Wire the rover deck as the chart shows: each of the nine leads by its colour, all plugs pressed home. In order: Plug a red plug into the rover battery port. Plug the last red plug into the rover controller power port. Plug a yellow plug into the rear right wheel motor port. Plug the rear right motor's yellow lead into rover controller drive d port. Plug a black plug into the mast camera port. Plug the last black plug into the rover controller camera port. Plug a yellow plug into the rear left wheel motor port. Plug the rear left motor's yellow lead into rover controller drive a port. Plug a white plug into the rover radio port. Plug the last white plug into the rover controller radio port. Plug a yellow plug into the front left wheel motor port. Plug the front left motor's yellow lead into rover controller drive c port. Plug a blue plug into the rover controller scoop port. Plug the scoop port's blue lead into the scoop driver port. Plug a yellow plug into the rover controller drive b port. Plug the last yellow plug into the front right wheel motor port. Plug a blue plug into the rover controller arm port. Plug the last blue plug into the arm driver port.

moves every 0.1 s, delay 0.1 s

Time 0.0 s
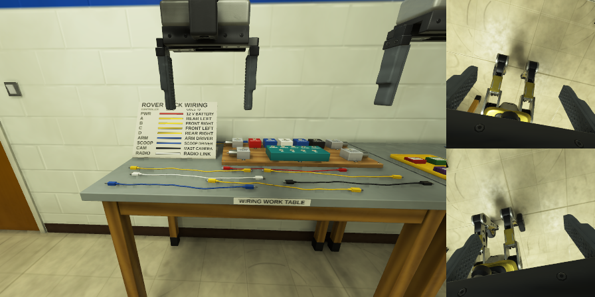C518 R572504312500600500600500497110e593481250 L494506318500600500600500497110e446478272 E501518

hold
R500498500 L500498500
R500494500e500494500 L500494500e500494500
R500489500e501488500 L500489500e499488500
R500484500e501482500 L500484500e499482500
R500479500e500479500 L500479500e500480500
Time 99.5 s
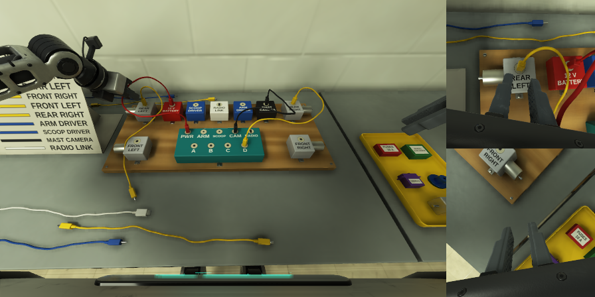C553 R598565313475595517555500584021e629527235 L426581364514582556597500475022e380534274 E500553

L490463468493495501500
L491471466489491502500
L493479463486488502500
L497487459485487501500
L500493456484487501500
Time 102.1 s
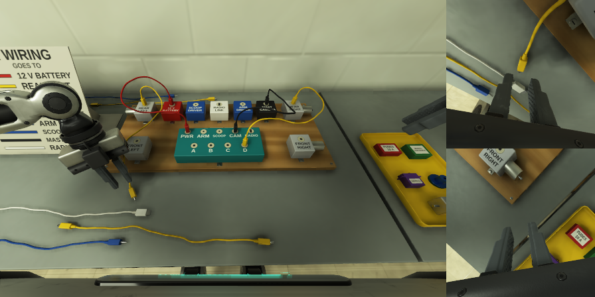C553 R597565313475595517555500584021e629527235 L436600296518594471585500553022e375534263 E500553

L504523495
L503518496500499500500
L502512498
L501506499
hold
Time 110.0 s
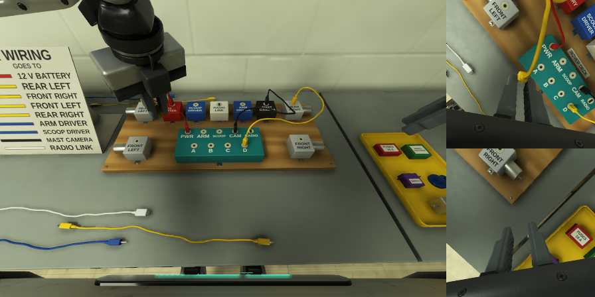C553 R597565313475595517555500584021e629527235 L469559316484597519578501563011e406511297 E500553

L517547516515508510500
L512548512514507509500
L509545510513506508500
L505537506508504505500e518515507
L501529502
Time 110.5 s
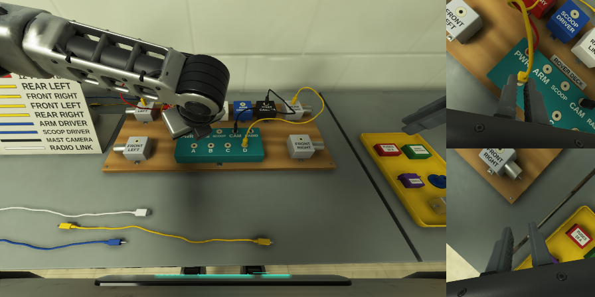C553 R597565313475595517555500584021e629527235 L478582325472584546585500552011e424520306 E500553

L500516500500501500500
hold
hold
hold
hold
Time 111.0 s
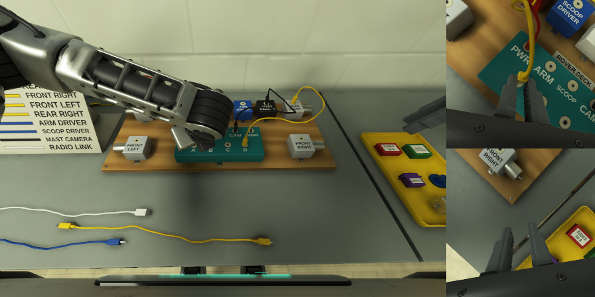C553 R597564313475595517555500584021e629527235 L479589325471582549586500551011e426522307 E500553

L499506499
L499510499
L500510500
L500507501
L500507500
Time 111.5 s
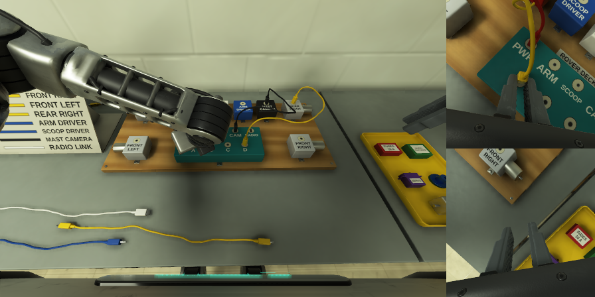C553 R597564313475595517555500584021e629527235 L479592325471583548586500551011e426524307 E500553

L499508500
L499507500
hold
hold
L499507500
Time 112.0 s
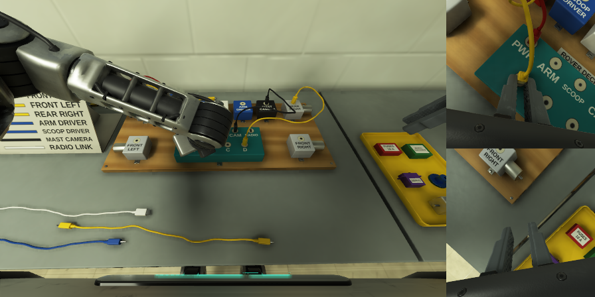C553 R597565313475595517555500584021e629527235 L479594325471582549586500551011e427526308 E500553

L499510500
L499513500
L499513500
L499512500
hold
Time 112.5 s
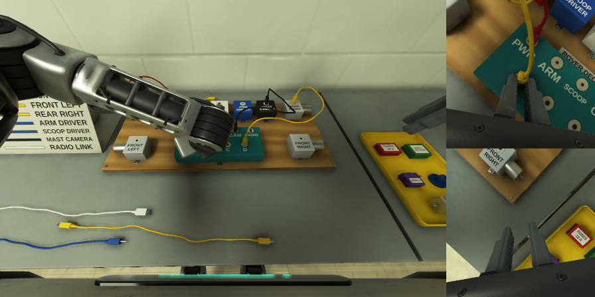C553 R597564313475595517555500584021e629527236 L479595326471581550586500551011e427527308 E500553

hold
L499505500
L499500499
L500499499
hold
hold
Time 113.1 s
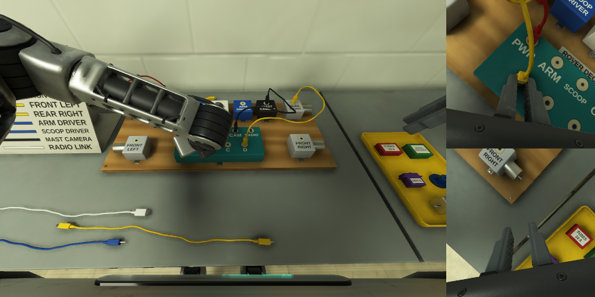C553 R598564313475595517555500584021e629527235 L479595325471582549586500551011e427526307 E500553

hold
L500499499500500500511
hold
hold
hold
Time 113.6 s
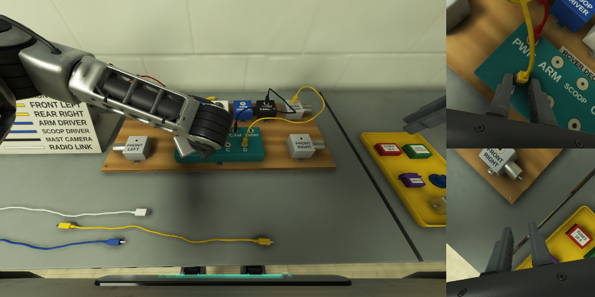C553 R598564313475595517555500584021e629527235 L479595325471582549586500551022e427526308 E500553

L501497499
L505485492e503489501
L510471483e510483501
L514461477e514473501
L515457474499500500500e521457497
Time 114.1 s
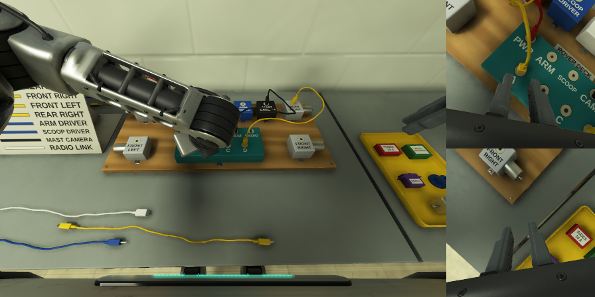C553 R598565313475595517555500584021e629527235 L482586320471582549586500551022e429522308 E500553

L512457473497498498500e516451493
L507462473493495496500e505456489
L496470475490492493500e487471488
L486478477487490491504e470488489
L477487480486489490500
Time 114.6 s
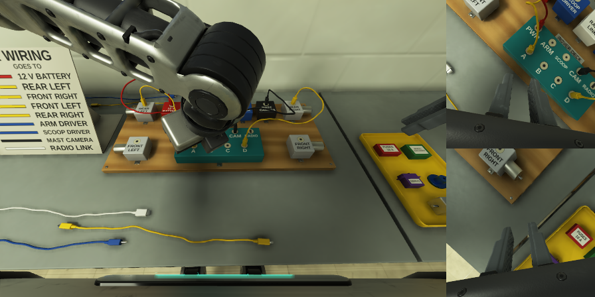C553 R597565313475595517555500584021e629527235 L484567306474589537582499557022e432502304 E500553

L472493482486489489500
L469498484487489489500
L468500486488489489500
L468501486488489488500
L469501486489489488500
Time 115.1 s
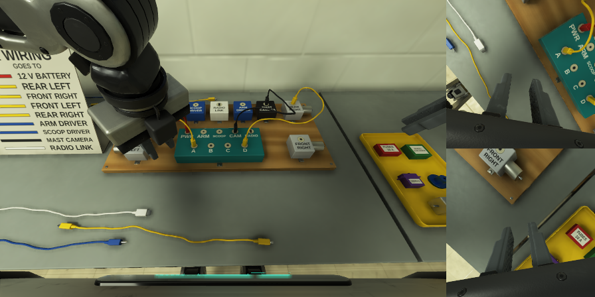C553 R598565313474595517555500584021e629527235 L468564297489599511568500573026e405507295 E500553

L469500486490490488500
L469500487490490487500
L470500487490489487500
L470500487491489487500
L470501488492490486500
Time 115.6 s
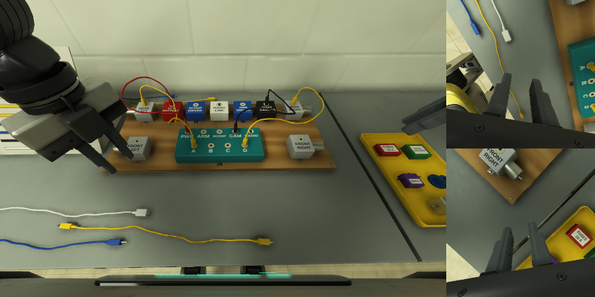C553 R598565313474595517555500584021e629527235 L452564290514599492553500585026e379518271 E500553

L471504489492490486500
L473510490492489486500
L476516491493489485500
L480522492494490485500
L486527494495490485500
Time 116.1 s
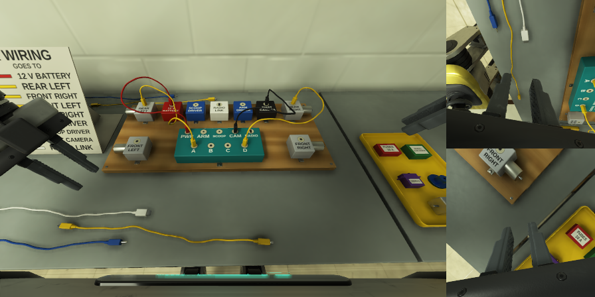C553 R598565313474595517555500584021e629527235 L437570284543589484535500594026e369527239 E500553

L491530497496489485500
Re500500499 L494531498496489484500e502504477
L497532499496490484500
L498532499497490484500
L498532499498490484500
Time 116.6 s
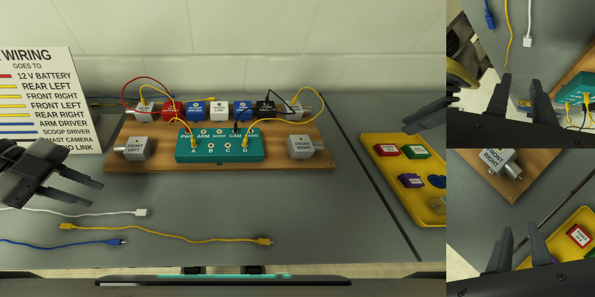C553 R598565313475595517555500584021e629527235 L434586283570571488516500599026e370529224 E500553

L499531500499490485500
L503528500500493491500
L506523499
L506513499
hold
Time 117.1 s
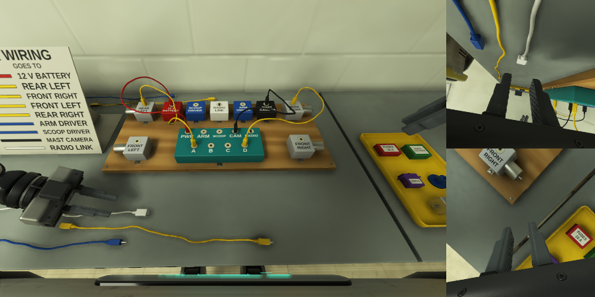C553 R598565313475595517555500584021e629527235 L435601282582557497504500600026e369530227 E500553

L500500500
hold
L502501500
L513507500500499500500
L524514499
L526517499500498500500
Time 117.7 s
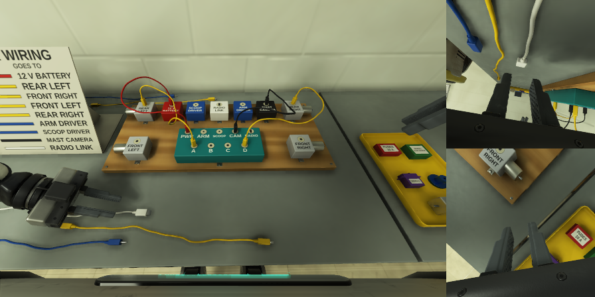C553 R598565313475595517555500584021e629527235 L437602282582557497504500600026e369530229 E500553

L521517500
L514515499
L507511500
L503506500
hold
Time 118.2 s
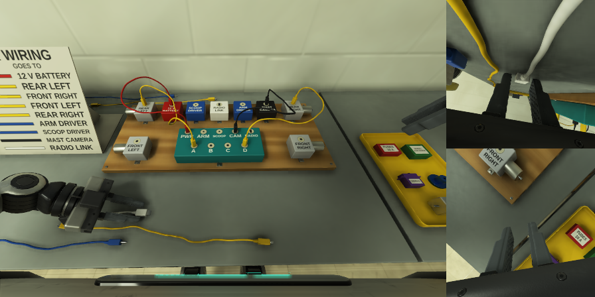C553 R597565313475595517555500584021e629527235 L447610282582557499502500600026e369532239 E500553

hold
L500501500500500500474
hold
hold
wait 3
L501486500500503502500
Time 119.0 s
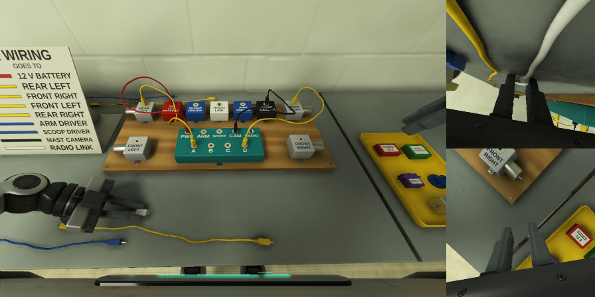C553 R598565313475595517555500584021e629527235 L447611282582557498502500600016e369532239 E500553

L504472499500507504500
L518472496501512506500
L534480494501515508500
L543489495501517509500
L545495495502517508500
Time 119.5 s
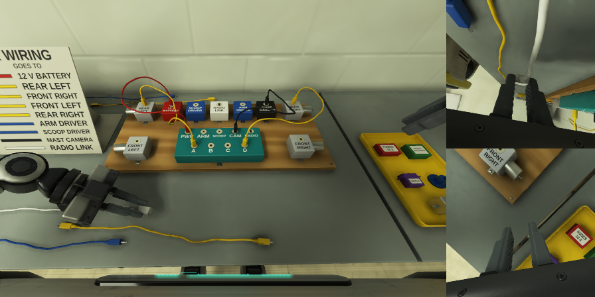C553 R598565313475595517555500584021e629527235 L455600280576564486518500598016e369531242 E500553

L546498495503517507500
L546498495503516507500
L545498495503516508500
L545499496504517508500e548494568
L546498497505517507500e555492562
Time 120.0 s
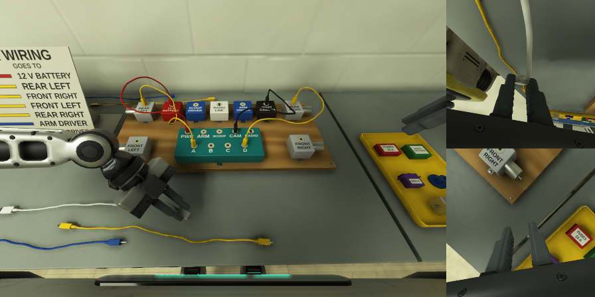C553 R598565313475595517555500584021e629527235 L479599277557575468548500588016e382533277 E500553

L546498496505517506500e560492553
L545498496506517506500
L545498497506517506500
L546498497506516505500
L546498497507516505500
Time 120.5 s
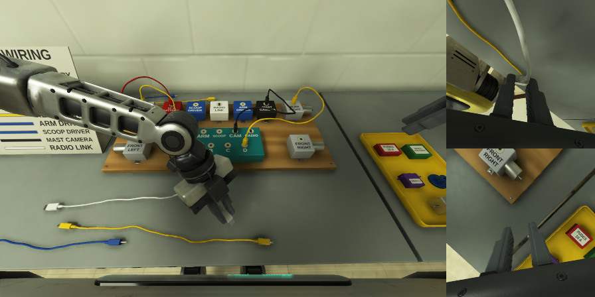C553 R597565313475595517555500584021e629527235 L504598276535585461573500568016e416529304 E500553

L545498497508517505500
L545498498507517504500
L546496499507517503500e563495498
L544493500508517503500e559493493
L538484504509517503500e552487489
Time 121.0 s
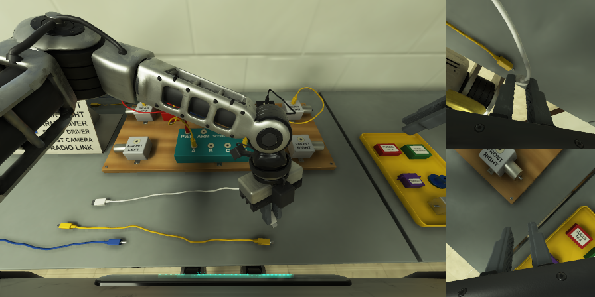C553 R597565313475595517555500584021e629527235 L529597274516592464591501542016e452527309 E500553

L530473508509516502500
L514462513508516501500
L500457516508517501500
L493456518509517501500
L491456519509517501500
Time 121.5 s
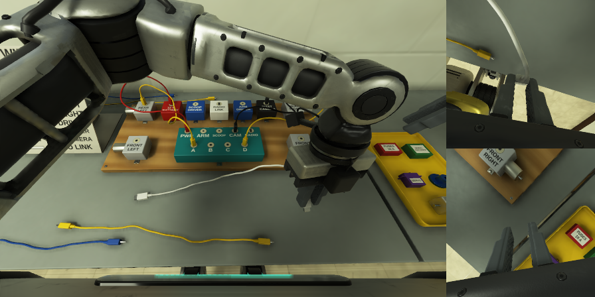C553 R597564313475595517555500584021e629527235 L541580279503597477599500511016e469517304 E500553

L490457520508517500500e493472496
L488459523508517499500
L485466529508517499500
L482474536509516499500
L480485541509516498500
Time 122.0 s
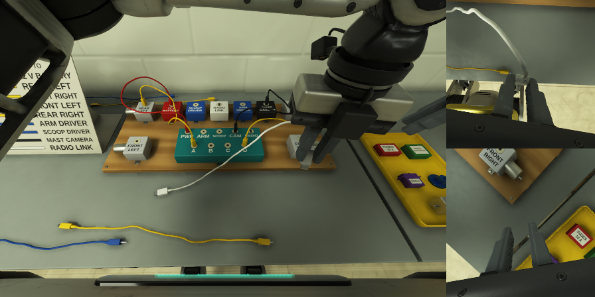C553 R598565313475595517555500584021e629527235 L535559292499600493598500479016e463504303 E500553

L479493543508517497500
L478498545508517497500
L478500545508517497500e471502504
L478500544507517496500
L479499544507517495500
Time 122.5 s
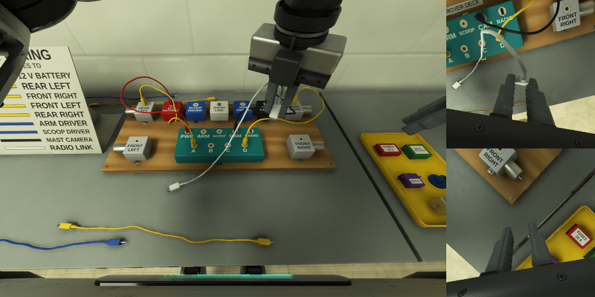C553 R598565313475595517555500584021e629527235 L523554315504600507587500450016e449504305 E500553

L479500544507517495500
L480500544507517494500
L480500543507517494500
L479499543506517494500e478511500
L479500543506517493500e481512500
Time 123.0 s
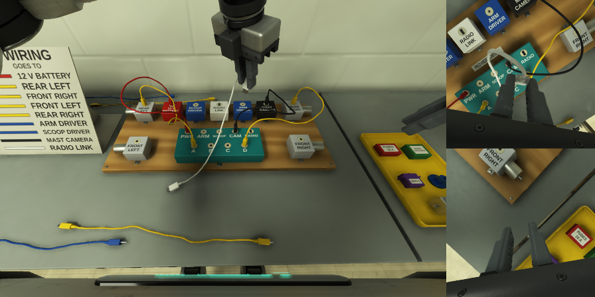C553 R598565313475595517555500584021e629527235 L512554339519597516566500425016e434511307 E500553

L480502543505517493500e485515500
L481507541505517493500e490517501
L482514539504517492500
L484524534504517492500
L487532528504517492500
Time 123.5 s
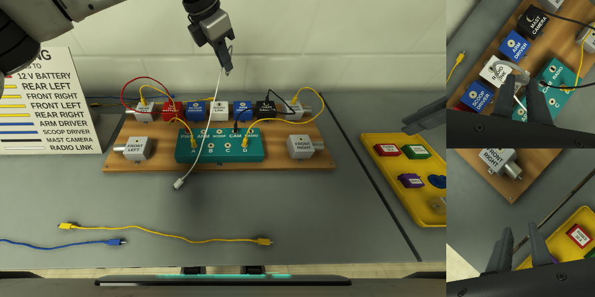C553 R598565313475595517555500584021e629527235 L502557361537592515539499408016e427519307 E500553

L490538521503517492500
L492542517502517492500
L495543512502516492500
L497541509502514493500
L499534505501509496500
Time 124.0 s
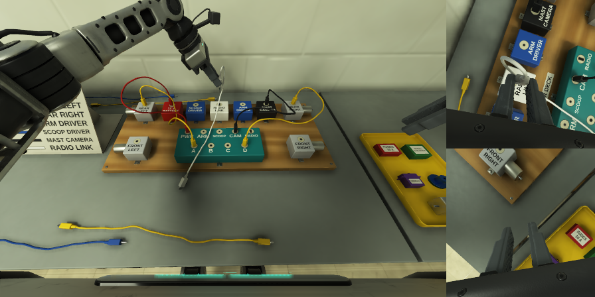C553 R598565313475595517555500584021e629527235 L496578373554584504509499400016e431535308 E500553

L499526501
L500514500
L500505500
hold
hold
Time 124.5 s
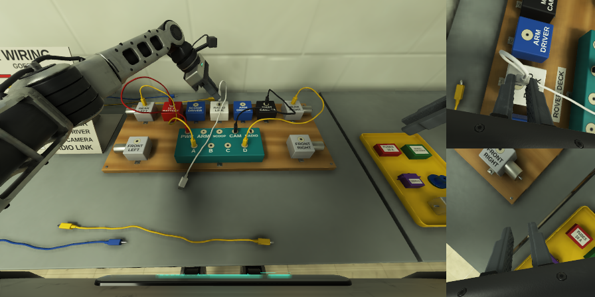C553 R598565313475595517555500584021e629527235 L496589374557582501501500400016e435542308 E500553

L499505501
L499510501
L500508500
hold
hold
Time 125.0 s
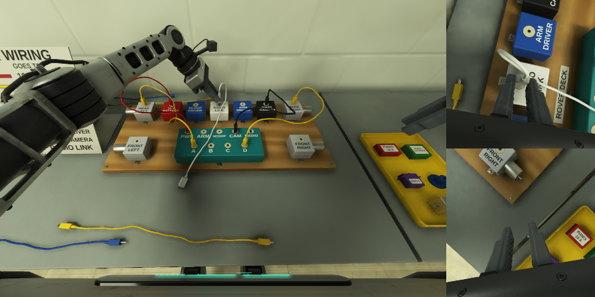C553 R597565313475595517555500584021e629527235 L496592374557582501501500400016e436543307 E500553

hold
L500502500
L500504500
L500506500
L500508500
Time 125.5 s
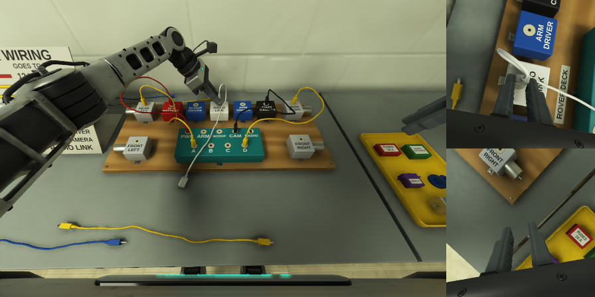C553 R597565313475595517555500584021e629527235 L496593374557582501501500400016e436543308 E500553

hold
L500506500500500500500
hold
hold
L500508500
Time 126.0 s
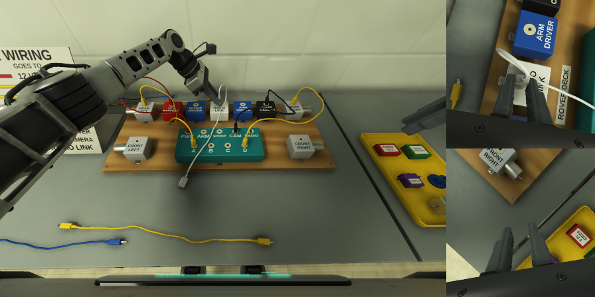C553 R598565313475595517555500584021e629527235 L496594374558582501501500400016e436544308 E500553

L500511500
L500513500
L500515500
L500514500
hold
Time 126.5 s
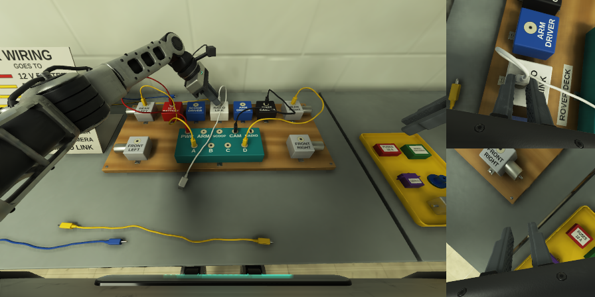C553 R598565313475595517555500584021e629527235 L496595375558581501501501400016e436545308 E500553

hold
L500505500e500497501
L500500500
L500498500
hold
hold
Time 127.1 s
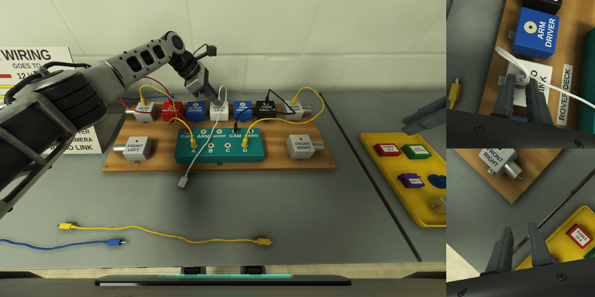C553 R598565313475595517555500584021e629527235 L496595374557582501501500400016e436544307 E500553

L499498500500500500511
hold
hold
L500501500
L495493500
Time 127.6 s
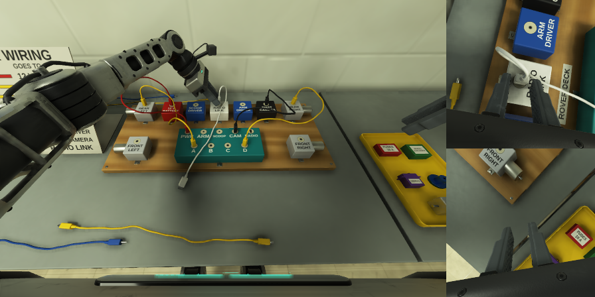C553 R598565313475595517555500584021e629527235 L495594374557582501501500400027e436543307 E500553

L485479499
L475465500
L471459499
L470455500500499501500
L471453500499496502500e479473497
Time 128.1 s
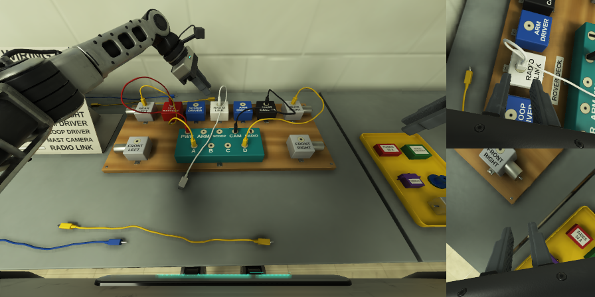C553 R598565313475595517555500584021e629527235 L486582374557582501502501400027e427538307 E500553

L475451499499492504500
L480450497499488506500
L486449492499486507500
L492449487498485507500
L496454478498484507500
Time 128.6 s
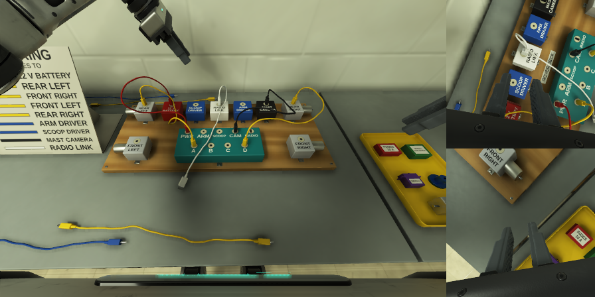C553 R598565313475595517555500584021e629527235 L474555372549587509519500402027e416523304 E500553

L497463466498484507500e479476487
L497475456497485506500e474480483
L497488449496485506500e474487482
L498498446496485506500e478489483
L498501445495485506500
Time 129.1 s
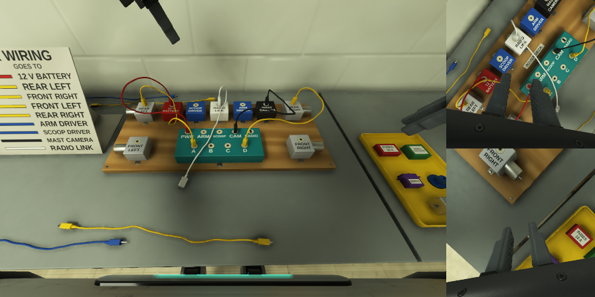C553 R597565313475595517555500584021e629527235 L472538353533592518546501411027e405512297 E500553

L498502444495485506500
L498505444495485506500
L499515448494486505500
L499529456494486504500
L499542466493485504500e495506498
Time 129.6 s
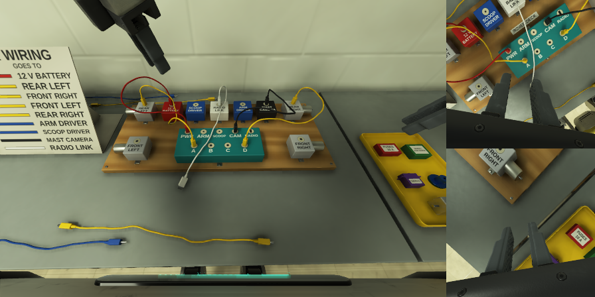C553 R598565313475595517555500584021e629527235 L471540324518597518569501428027e396508289 E500553

L499550477493485504500
L499554484493486504500
L500555486493486504500
L501554486494485503500
L502554485494485503500
